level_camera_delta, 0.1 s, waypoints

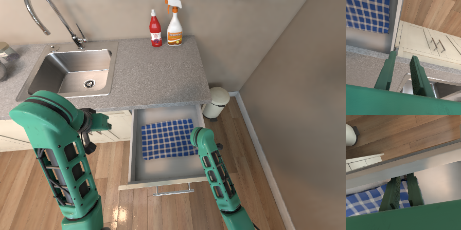R 171 740 156, 21 98 2, 6 0 -100, 15. L -268 469 184, -3 97 26, -100 0 -9, 30. Base. Head -6 63. Camera 768, 0 89 45, 100 0 0

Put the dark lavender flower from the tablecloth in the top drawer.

R499516500500500500500 L501500500499502500500 B500500500 E503500
